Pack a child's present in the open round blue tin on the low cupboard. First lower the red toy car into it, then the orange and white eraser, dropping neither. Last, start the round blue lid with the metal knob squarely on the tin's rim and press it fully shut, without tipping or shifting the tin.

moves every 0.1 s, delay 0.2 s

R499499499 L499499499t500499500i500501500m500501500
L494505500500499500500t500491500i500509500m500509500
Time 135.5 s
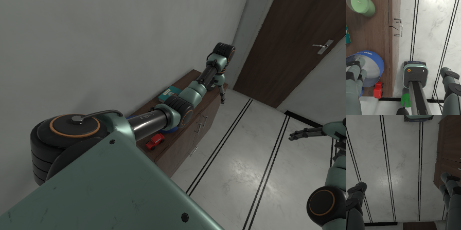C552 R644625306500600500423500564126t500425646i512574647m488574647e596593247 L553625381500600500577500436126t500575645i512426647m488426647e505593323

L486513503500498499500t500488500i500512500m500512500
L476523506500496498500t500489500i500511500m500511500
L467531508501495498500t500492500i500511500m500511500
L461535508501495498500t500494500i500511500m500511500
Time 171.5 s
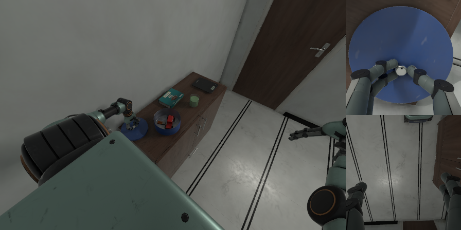C552 R645625306500600500423500564126t500425646i512574647m488574647e597593248 L428699377499600500458499409015t500515647i512482647m488482647e410605308

Lt500493497i500504499m500504499
Lt500487494i500509497m500510497
Lt500481490i500515494m500516494
Lt500480490i500516494m500517494
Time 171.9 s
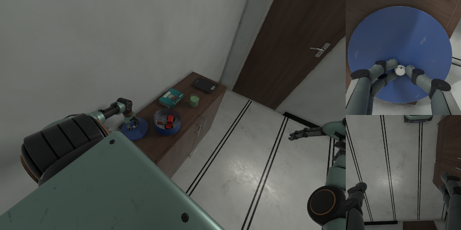C552 R645625306500600500423500564126t500425646i512574647m488574647e597593248 L428699377499600499458499409012t500512646i512482647m488483647e410605308

L500497499m500516494
L500487499
L500474499
L501463500
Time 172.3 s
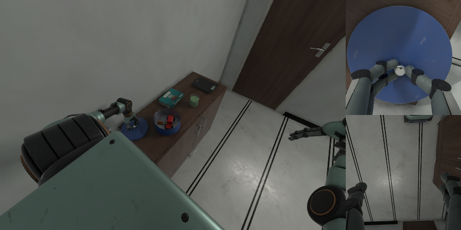C552 R645625306500600500423500564126t500425646i512574647m488574647e597593247 L429697376500600500458500409010t500511646i512483646m488484647e408603307

L504456499
L512455500
L519460501
L528466503
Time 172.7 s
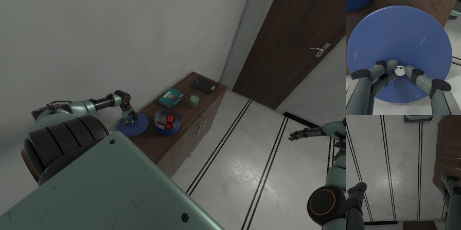C552 R645625306500600500423500564126t500425646i512574647m488574647e597593248 L431681377500600500458500409010t500511646i512483646m488484647e400587312

L535475504
L542483506
L543490505
L546495505
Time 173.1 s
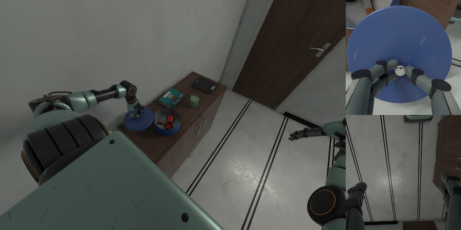C552 R645625306500600500423500564126t500425646i512574647m488574647e597593247 L445670380500600500458500409010t500511646i512483646m488484647e404590315

L546497505
L545498505
L545498505
L545499506
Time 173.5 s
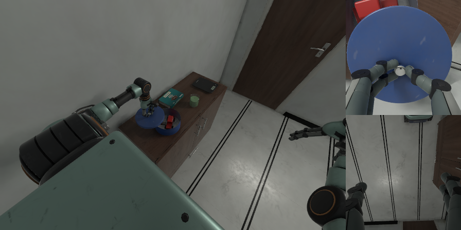C552 R645625306500600500423500564126t500425646i512574647m488574647e597593247 L465669383500600500458500409010t500511646i512483646m488484647e422608316

L543499506
L541500505
L537503504
L522510502
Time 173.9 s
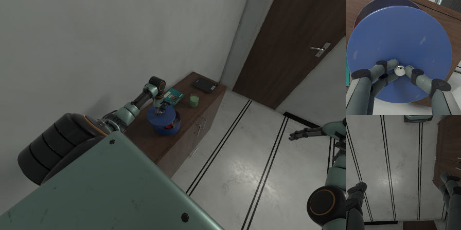C552 R645625306500600500423500564126t500425646i512574647m488574647e596593247 L484669387500600500458500409010t500511646i512483646m488484647e443616318

L509514500
L500509499
hold
hold
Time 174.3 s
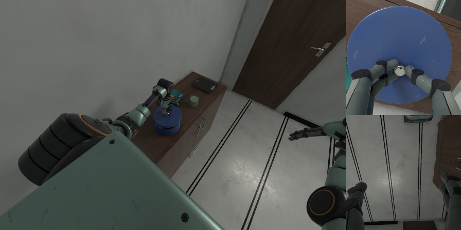C552 R644625306500600500423500564126t500425646i512574647m488574647e596593247 L490674388500600500458500409010t500511646i512483646m488484647e450618318

hold
L499501497
L497503495
L497504495
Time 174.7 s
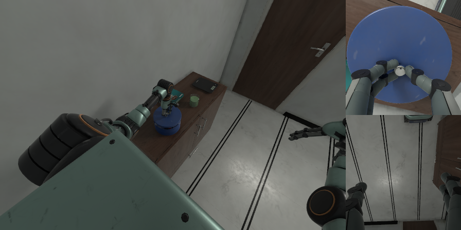C552 R645625306500600500423500564126t500425646i512574647m488574647e596593247 L489675388500600500458500409010t500511646i512483646m488484647e450618318

L498504497
L500504498
L500504499
L500503499
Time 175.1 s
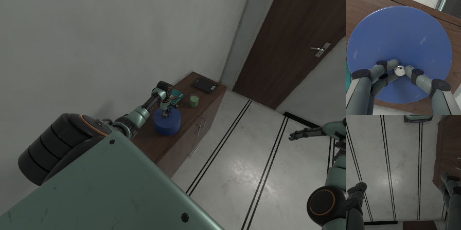C552 R645625306500600500423500564126t500425646i512574647m488574647e597593247 L489677387500600500458500409010t500511646i512483646m488484647e450619317

L500504499
L500504498
L499503498
hold
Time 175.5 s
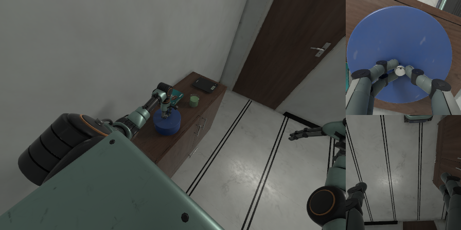C552 R645625306500600500423500564126t500425646i512574647m488574647e596593247 L489680387500600500458500409010t500511646i512483646m488484647e450619316

hold
hold
L500500499
L500503499
L499505499t500482491i500515494m500516493
